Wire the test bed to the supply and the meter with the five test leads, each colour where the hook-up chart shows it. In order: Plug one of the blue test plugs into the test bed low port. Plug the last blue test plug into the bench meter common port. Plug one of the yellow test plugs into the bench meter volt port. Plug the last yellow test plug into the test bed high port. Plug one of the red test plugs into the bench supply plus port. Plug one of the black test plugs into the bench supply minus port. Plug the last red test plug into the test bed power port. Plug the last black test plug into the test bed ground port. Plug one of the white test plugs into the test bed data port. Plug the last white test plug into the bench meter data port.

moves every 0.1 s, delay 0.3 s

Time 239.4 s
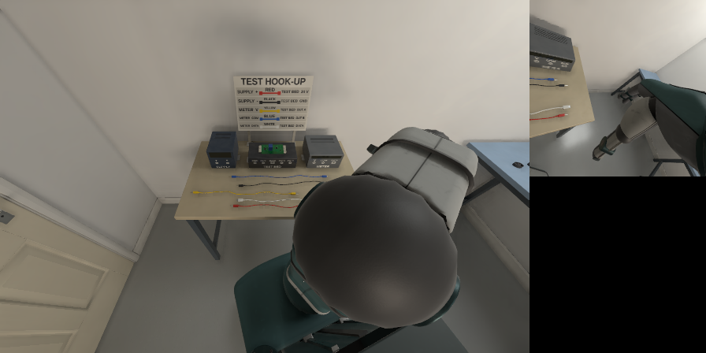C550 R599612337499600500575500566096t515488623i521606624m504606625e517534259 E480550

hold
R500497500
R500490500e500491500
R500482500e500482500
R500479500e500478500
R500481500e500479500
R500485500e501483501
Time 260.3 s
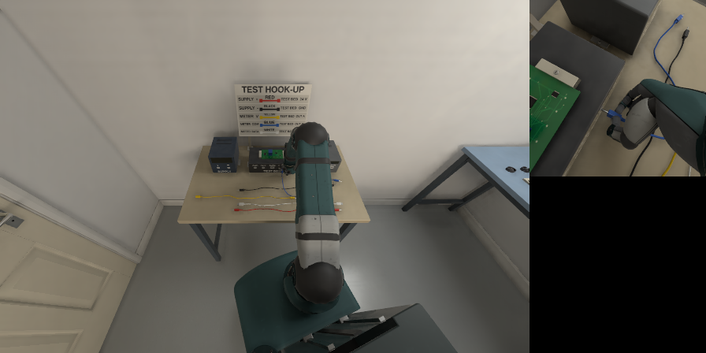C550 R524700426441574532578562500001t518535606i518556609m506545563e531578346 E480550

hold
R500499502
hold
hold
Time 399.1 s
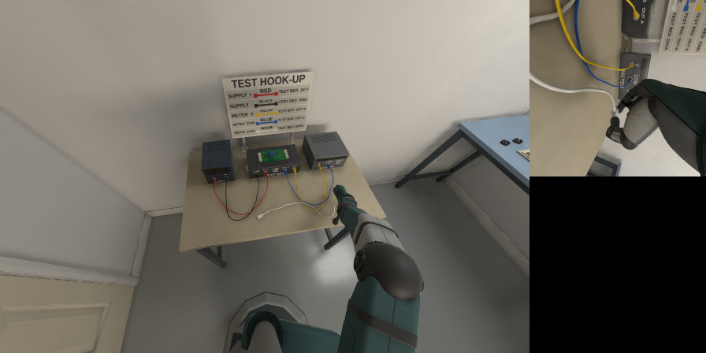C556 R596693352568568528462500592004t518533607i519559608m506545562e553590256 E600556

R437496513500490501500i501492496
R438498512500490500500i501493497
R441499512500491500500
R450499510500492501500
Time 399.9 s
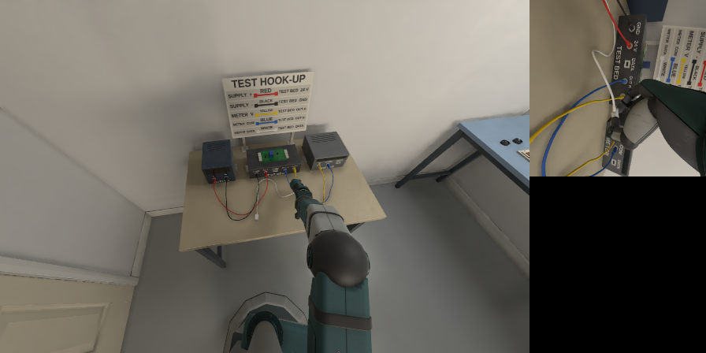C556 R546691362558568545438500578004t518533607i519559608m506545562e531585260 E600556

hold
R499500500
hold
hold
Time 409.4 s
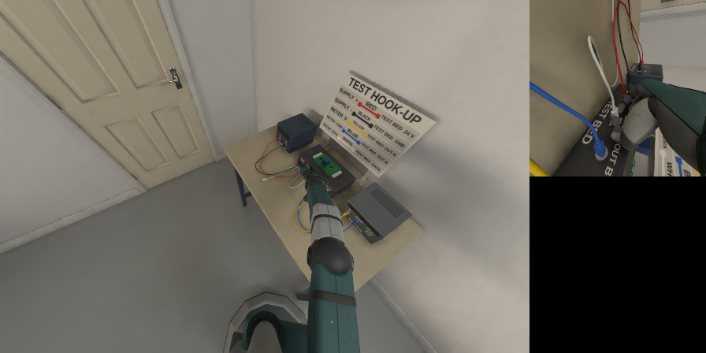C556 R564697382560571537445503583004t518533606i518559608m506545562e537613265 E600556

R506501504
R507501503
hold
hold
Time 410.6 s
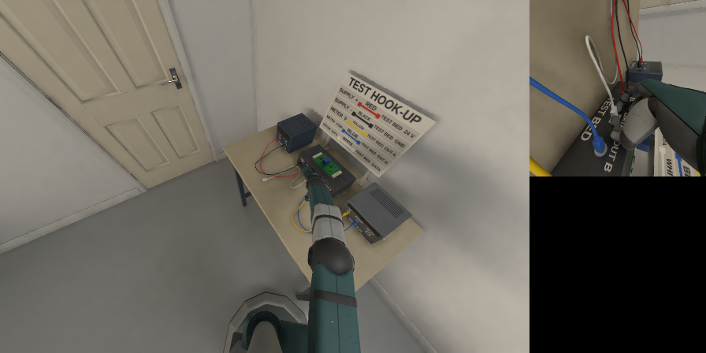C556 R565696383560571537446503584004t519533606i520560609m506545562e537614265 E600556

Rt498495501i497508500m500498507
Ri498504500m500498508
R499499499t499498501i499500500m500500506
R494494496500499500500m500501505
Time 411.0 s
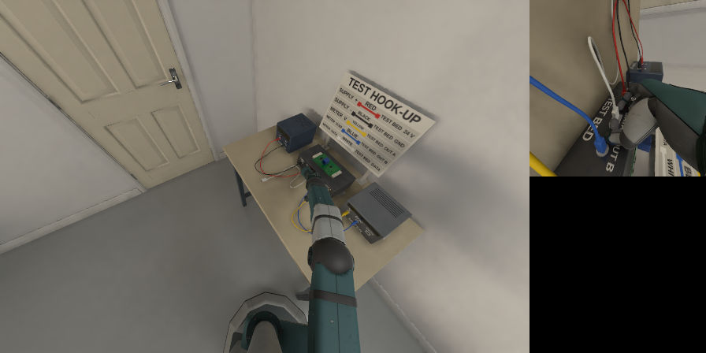C556 R564697382560571537445503584014t518527605i519567608m506544565e537613264 E600556

R489487491t500499500
R491483480
R497484470500501501500t500501500
R508489458499503502500
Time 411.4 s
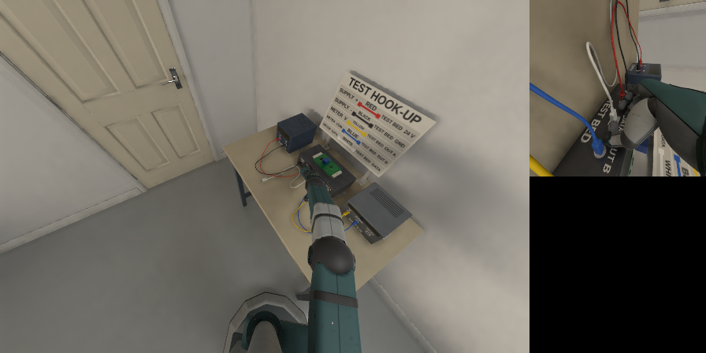C556 R563695381560571537445503583017t517525607i517569608m506544573e537611264 E600556

R519493448499506502500
R525495444499507502500
R526497444499507502500
R526498444499508502500
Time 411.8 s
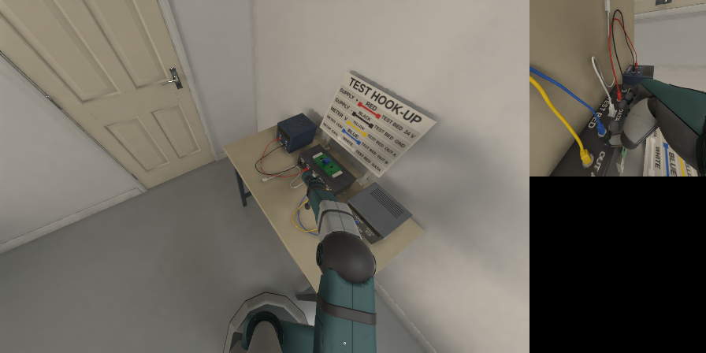C556 R563689366560572536447502585016t517525607i517569608m506544574e537591261 E600556

R526498444499508502500
R527499444499509502500
R528499443499509502500
R528498443499510502500
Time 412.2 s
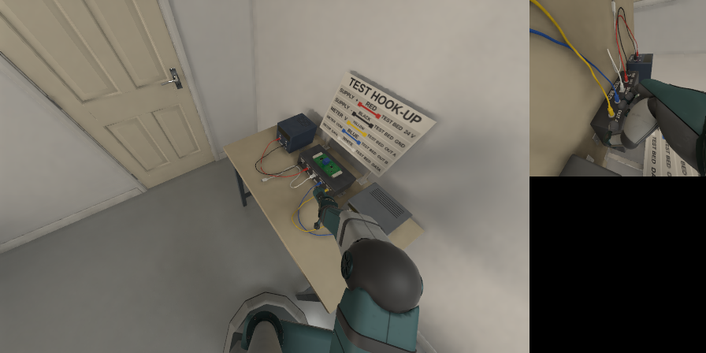C556 R573688342561574529457500590016t517525607i517569608m506544574e542576254 E600556

R528498442499510502500
R529498443499511502500
R529498444499511502500
R529498444499512502500
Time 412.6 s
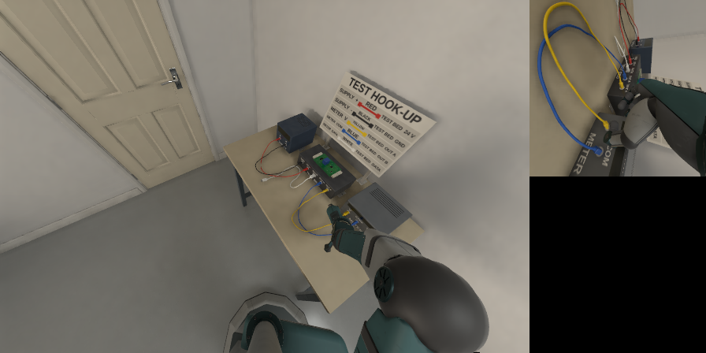C556 R584687317562576520469499595016t517525607i517569608m506544574e547566246 E600556

R528498443500513502500
R529497443500514502500
R531497444499514502500
R531498445500515502500
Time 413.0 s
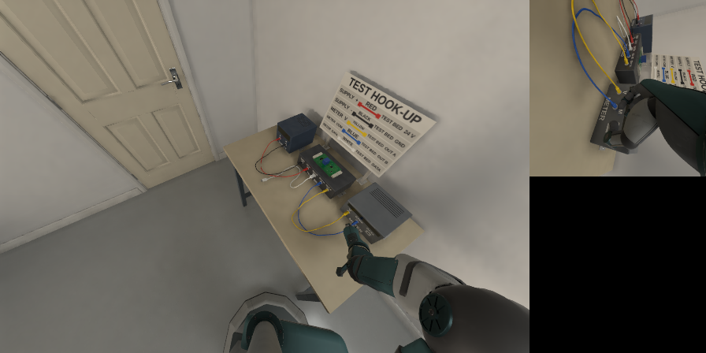C556 R596686290562578508488499599016t517525607i517569608m506544574e556558235 E600556

R530500444500516503500
R532501444500517503500
R533501445501517503500
R534500446501518502500
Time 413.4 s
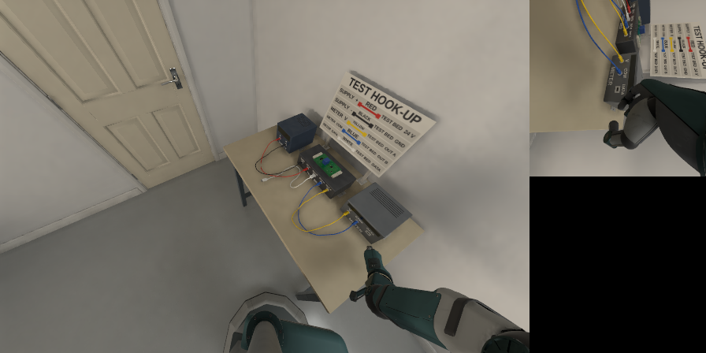C556 R606685269559580497507498600016t517525607i517569608m506544574e561555227 E600556

R535499445501518502500
R535500445501518503500
R534500445501518503500
R530500445501517502500
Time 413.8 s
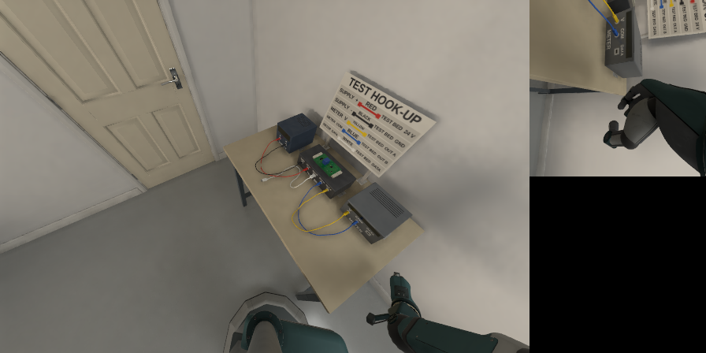C556 R619685246553583484532497595016t517525607i517569608m506544574e569554217 E600556

R524500448501516502500
R516499458501513502500
R509499470501509501500
R505500483
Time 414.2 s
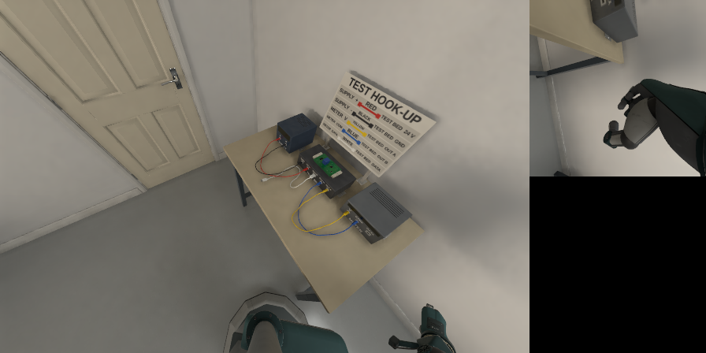C556 R632685221543586473558497582016t517525607i517569608m506544574e576553202 E600556

hold
hold
hold
hold
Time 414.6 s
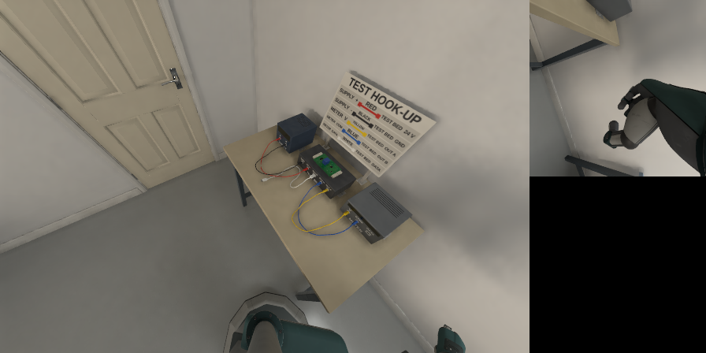C556 R634685214540587470564497577016t517525607i517569608m506544574e577553199 E600556

hold
R500500499
R500500499500500500500
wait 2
R503500487500504501500
R506500472501508501500
R506500457502513501500
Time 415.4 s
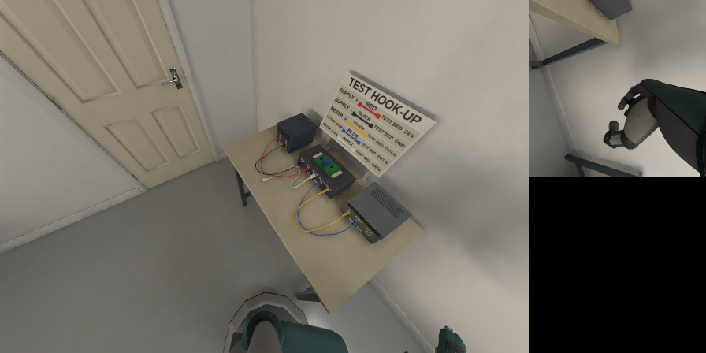C556 R634685213540587470564497577016t517525607i517569608m506544574e577553198 E600556

R505500446502516502500
R503500440502517502500
R502499438502518502500
R501499437502518502500
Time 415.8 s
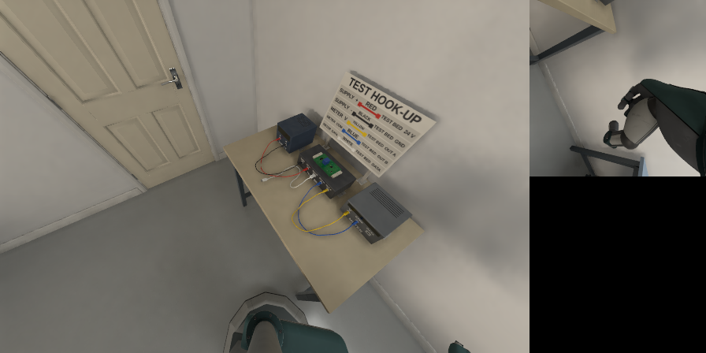C556 R636685202535588467572497569016t517525607i517569608m506544574e578552193 E600556

R499499437502518501500
R495498436502518501500
R491498436503519501500
R487499436503519501500
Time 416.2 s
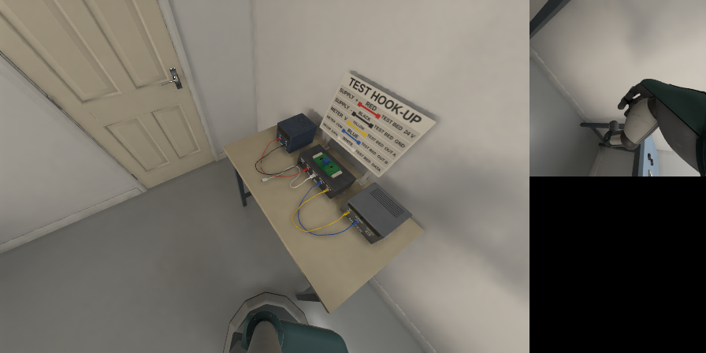C556 R637685177523590463588497547016t517525607i517569608m506544574e579552180 E600556

R483499437502518501500
R477499439502518501500
R473499441502519500500
R470500443503519500500
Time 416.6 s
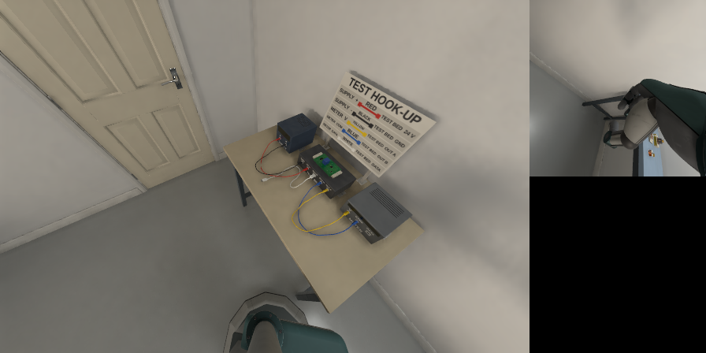C556 R633685151511592463598497521016t517525607i517569608m506544574e576551167 E600556

R468500445503518501500
R467501446503518500500
R467501447502518500500
R465500448502518500500
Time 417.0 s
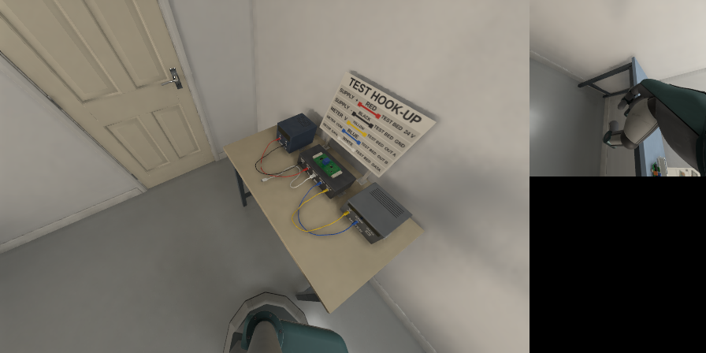C556 R622685127500594465600497493016t517525607i517569608m506544574e571550155 E600556

R462499449503519499500
R459500449502519499500
R457500449502518500500
R456499451502518500500
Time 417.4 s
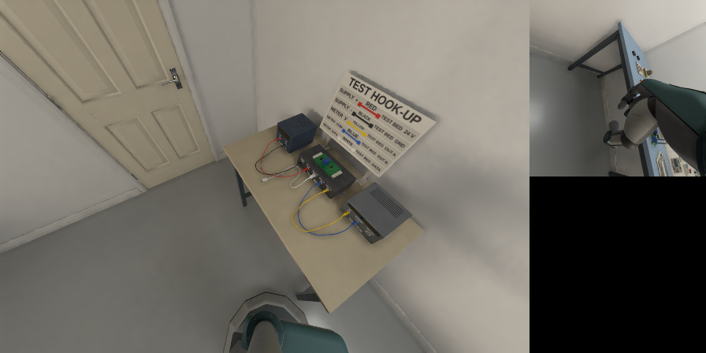C556 R606685103491595472593498463016t517525607i517569608m506544574e561550142 E600556

R454498454502518499500
R453498456502517499500
R453498457502517499500
R452499457502517499500
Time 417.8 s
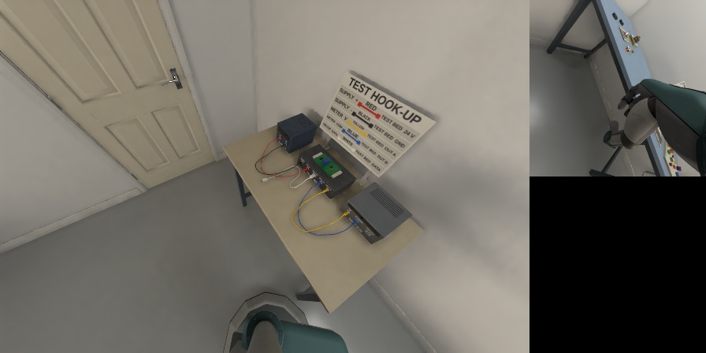C556 R591685085486597478582499442016t517525607i517569608m506544574e554551135 E600556

R452500457501516499500
R454500458501515499500
R458499461501513499500
R467498470501510499500
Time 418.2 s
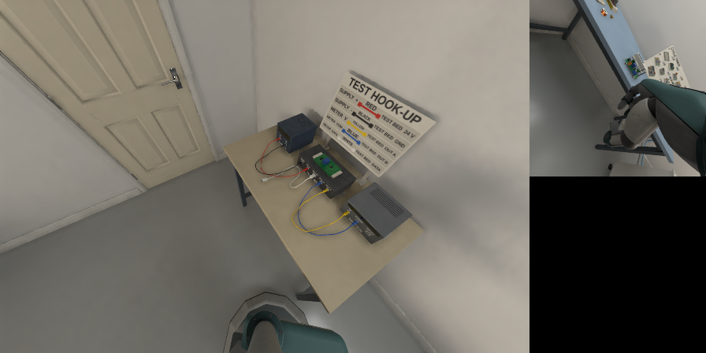C556 R569685065483598487562500421016t517525607i517569608m506544574e542553126 E600556

R477498481501507499500
R487498490
hold
hold
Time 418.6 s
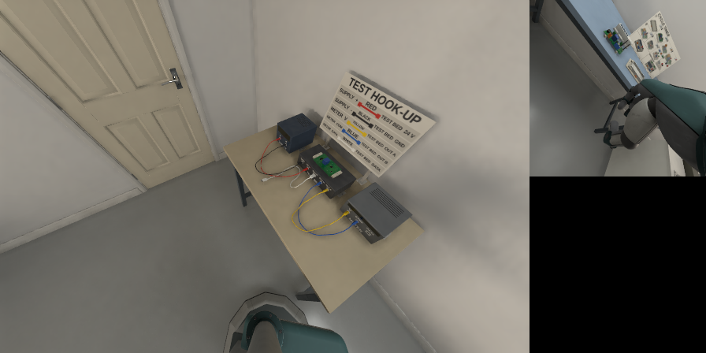C556 R555685052483598492548501412016t517525607i517569608m506544574e537555122 E600556

hold
R499500500500500500500
hold
R499500500
R499499501
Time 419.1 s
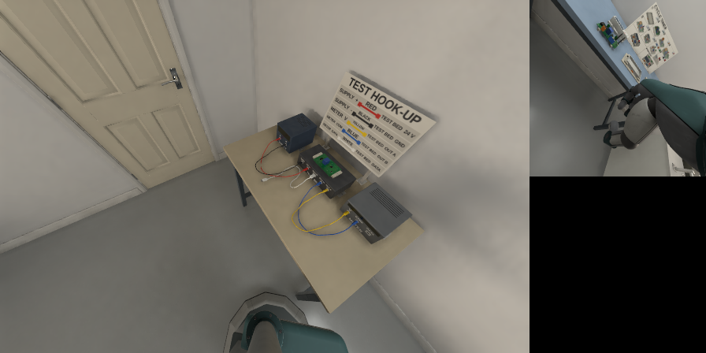C556 R552684049483598492545501411016t517525607i517569608m506544574e535556121 E600556

hold
hold
hold
B500500501
B500500504
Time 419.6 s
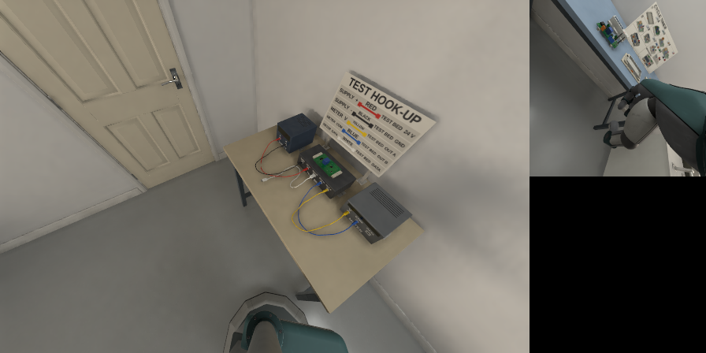C556 R552684049483598492545501411016t517525607i517569608m506544574e535555121 E600556

B500500508
B500500513
B500500518
B500500522
B500500526
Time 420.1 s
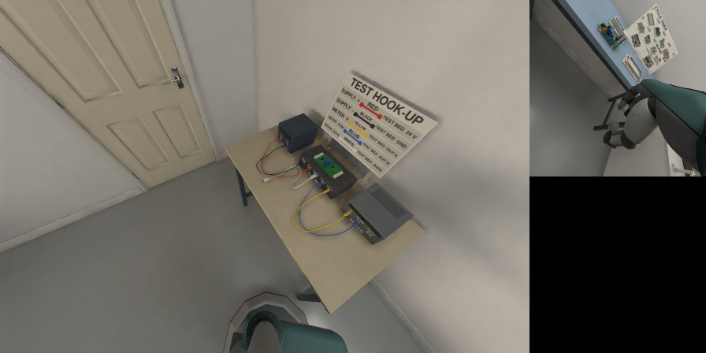C556 R552684049483598492545501411016t517525607i517569608m506544574e535555121 E600556

B500500530
B500500534
R501500500 B500500537
B500500541
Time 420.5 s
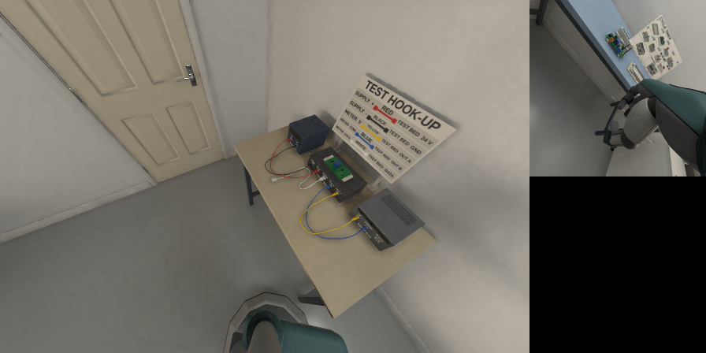C556 R552684049483598492545501411016t517525607i517569608m506544574e535555121 E600556

B500500546
B500500550
B500500553
B500500556
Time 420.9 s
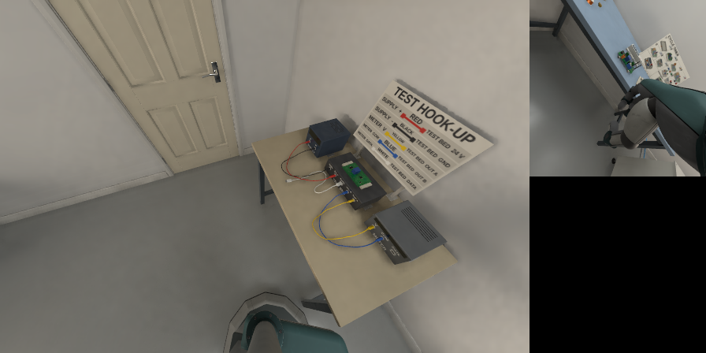C556 R552684049483598492545501411016t517525607i517569608m506544574e536555122 E600556

B500500560
B500500563
B500500565
R501500501 B500500568
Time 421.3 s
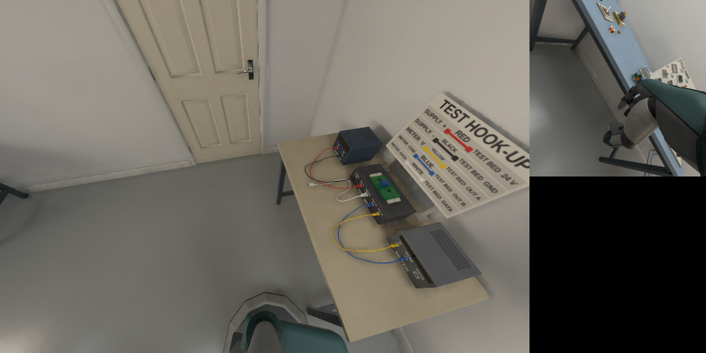C556 R552684049483598492545501411016t517525607i517569608m506544574e536555122 E600556

B500500571
B500500574
R500500500 B500500575
B499500578
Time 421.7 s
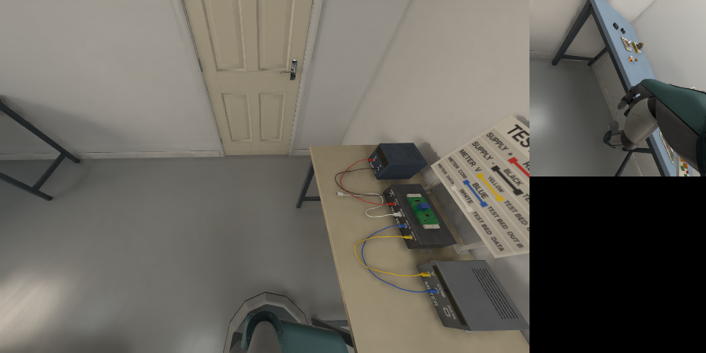C556 R552684050483598492545501411016t517525607i517569608m506544574e535555121 E600556

B499500579
B500500581
B500500583
B500500585
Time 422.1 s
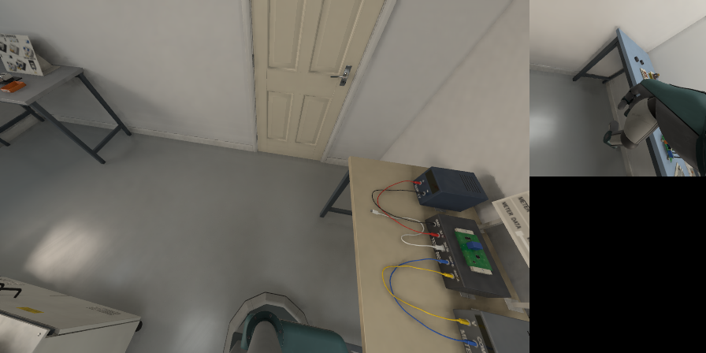C556 R552684050483598492545501411016t517525607i517569608m506544574e535555121 E600556

B500500585
B500500585
B500500586
B500500587
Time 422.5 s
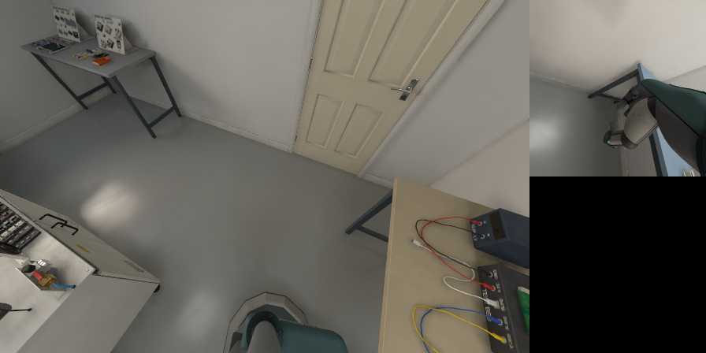C556 R552684050483598492545501411016t517525607i517569608m506544574e535555121 E600556

B500500587
B500500587
B500500587
B500500586
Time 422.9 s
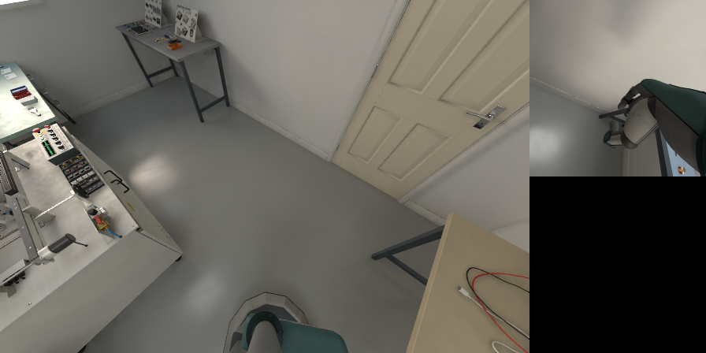C556 R552684050483598492545501411016t517525607i517569608m506544574e537555122 E600556

B500500585
B500500584
B500500583
B500500581
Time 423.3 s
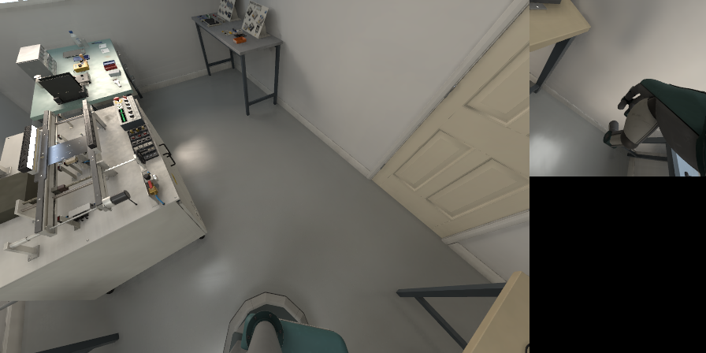C556 R552684050483598492545501411016t517525607i517569608m506544574e535555121 E600556

B500500580
B500500578
B500500576
B500500574
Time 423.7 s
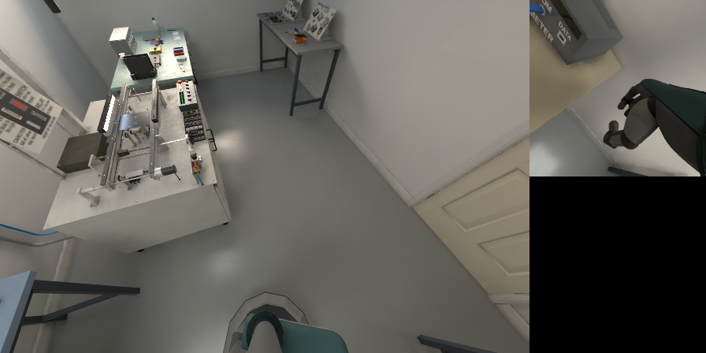C556 R552684050483598492545501411016t517525607i517569608m506544574e535555121 E600556

B500500571
B500500569
B500500566
B500500563
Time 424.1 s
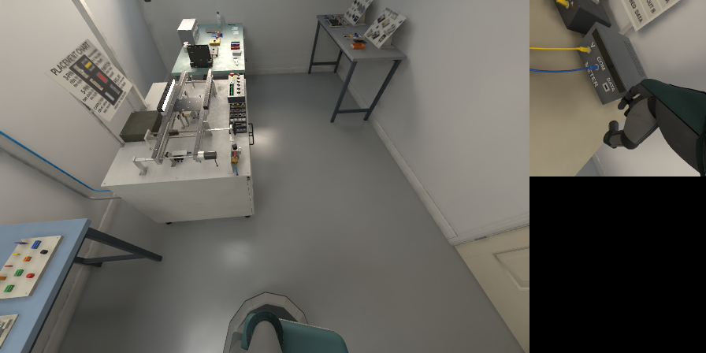C556 R552684050483598492545501411016t517525607i517569608m506544574e535555121 E600556

R500500500 B500500560
B500500556
B500500553
B500500550
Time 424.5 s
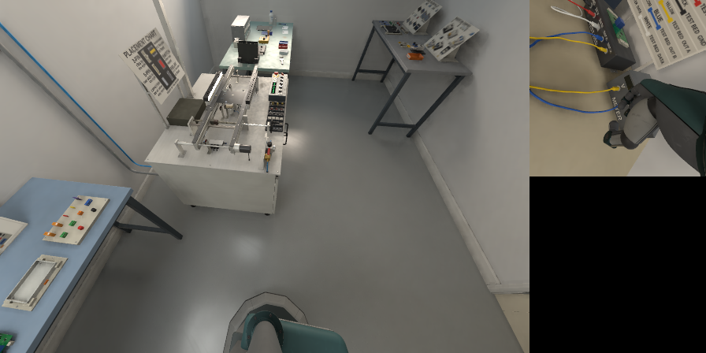C556 R552684050483598492545501411016t517525607i517569608m506544574e535555121 E600556

B500500546
R500500500 B500500541
B500500538
B500500535
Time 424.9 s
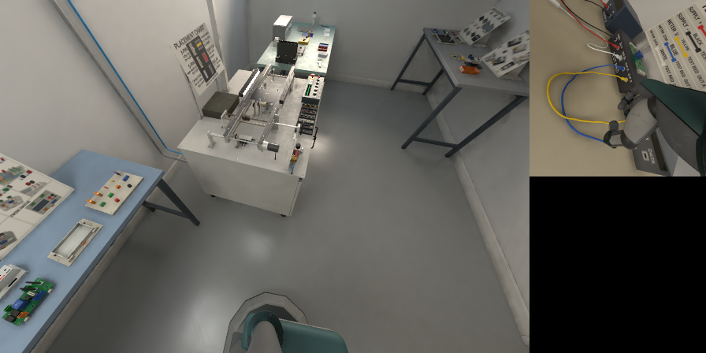C556 R552684050483598492545501411016t517525607i517569608m506544574e536555122 E600556

B500500530
B500500526
R499500500 B500500522
B500500517
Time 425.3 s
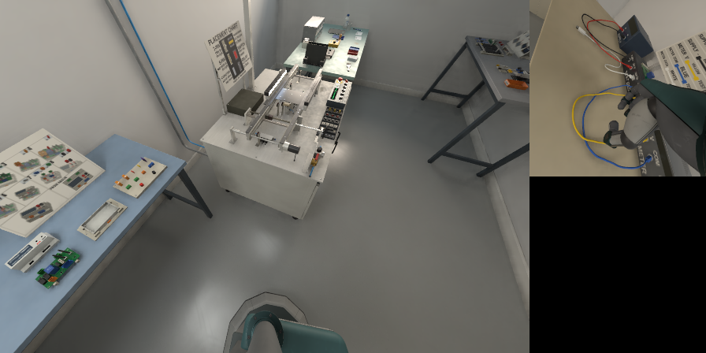C556 R552684050483598492545501411016t517525607i517569608m506544574e535555121 E600556

B500500513
B500500509
hold
B502500507
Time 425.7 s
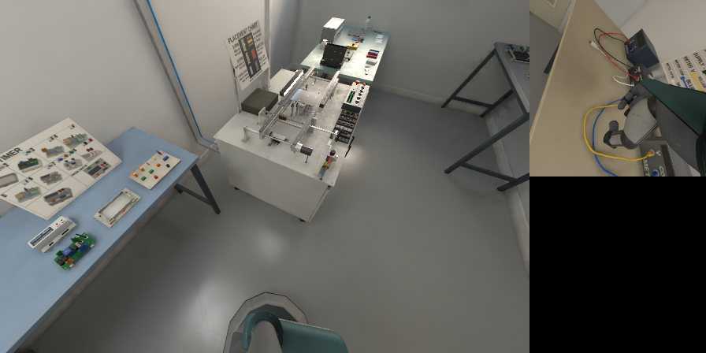C556 R552684050483598492545501411016t517525607i517569608m506544574e535555121 E600556

B509501521
B517501538
R503500500 B522501548
B523501550
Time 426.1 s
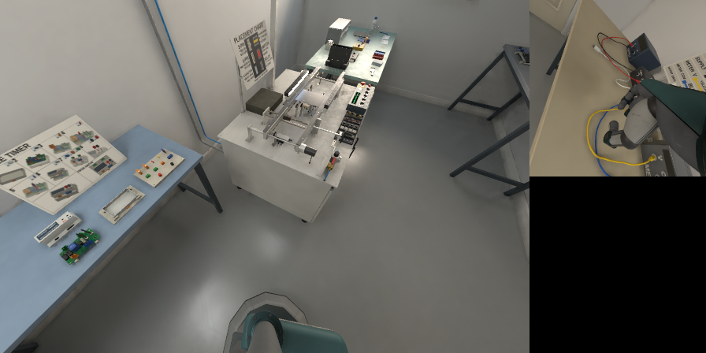C556 R552684050483598492545501411016t517525607i517569608m506544574e537555121 E600556

B519501543
B512501528
hold
R498500500
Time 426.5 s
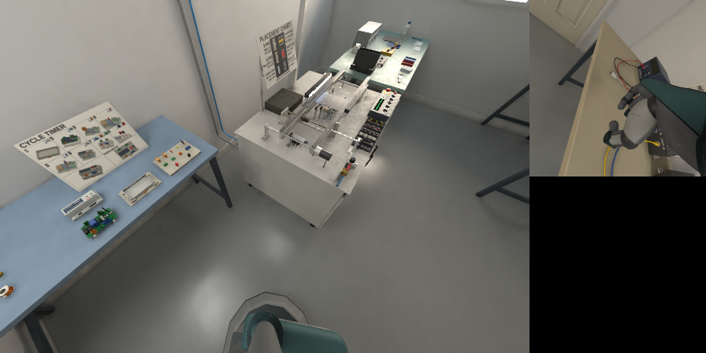C556 R552684050483598492545501411016t517525607i517569608m506544574e536555121 E600556

hold
R500500500
hold
hold
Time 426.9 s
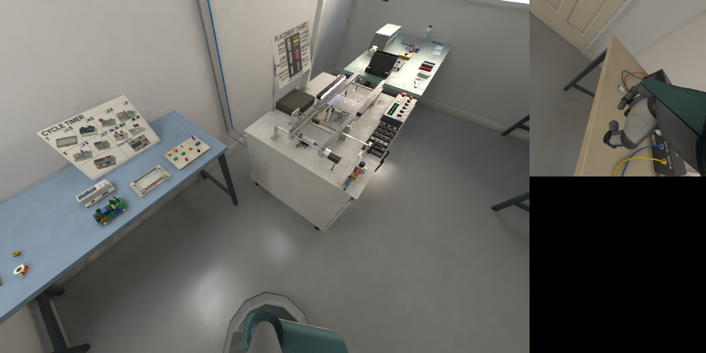C556 R552684049483598492545501411016t517525607i517569608m506544574e535555121 E600556

hold
E493499
E480498
E460497
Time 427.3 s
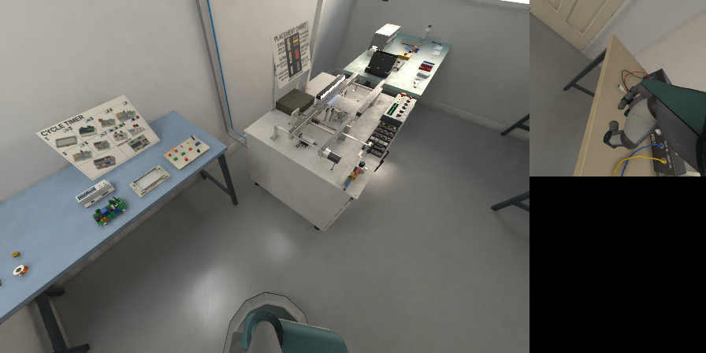C556 R552684049483598492545501411016t517525607i517569608m506544574e535555121 E600556

E438496
E416494
E395493
E376491
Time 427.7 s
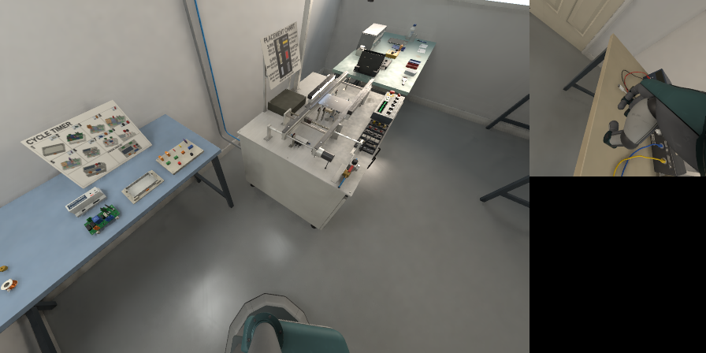C556 R564684054483598491551501414016t517525607i517569608m506544574e542556124 E595555

E359490
E344489
E332488
E324487
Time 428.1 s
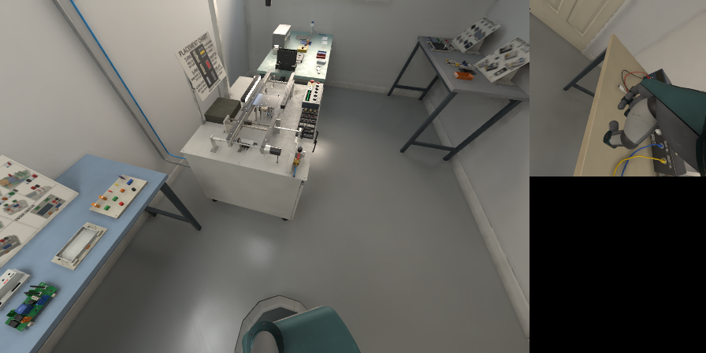C554 R630685095488598485582501443016t517525607i517569608m506544574e581556150 E571553

E319487
E316486
E317487
E320487
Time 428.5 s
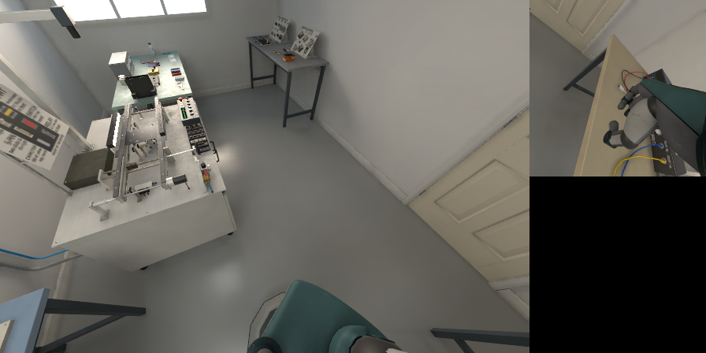C551 R685686231503598481598501520016t517525607i517569608m506544574e612558233 E525550

E327487
E337488
E350489
E366490
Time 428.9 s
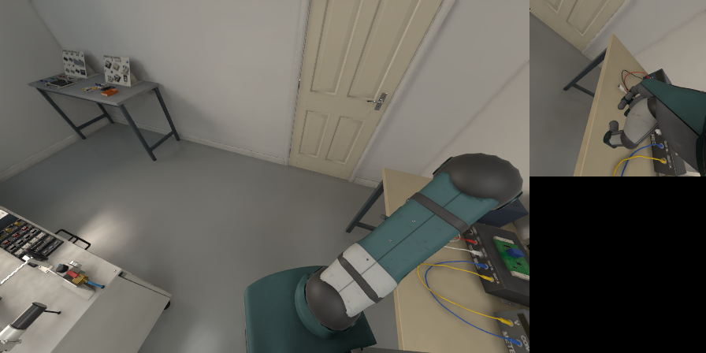C548 R639687350514598488562501579016t517525607i517569608m506544574e581559304 E484547

E384492
E404493
E426495
E449496
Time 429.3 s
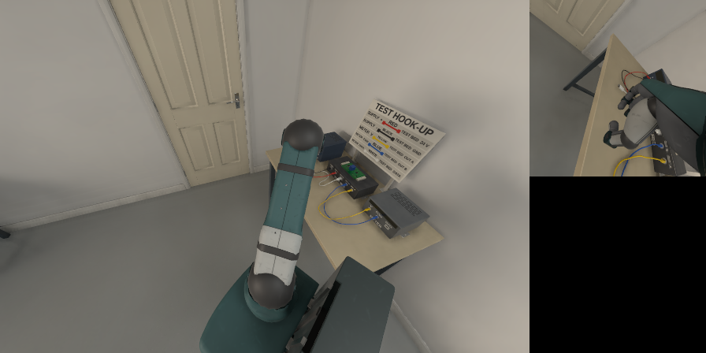C545 R517689411519598501492501600016t517525607i517569608m506544574e506560339 E442544

E471498
hold
hold
hold
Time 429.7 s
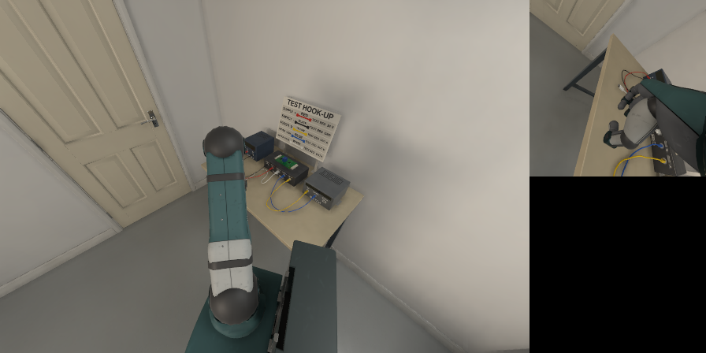C543 R462689408518598506463501593016t517525607i517569608m506544574e473561336 E424543

hold
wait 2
R498500512500501501500
R496499527500502501500
R495500541499503502500
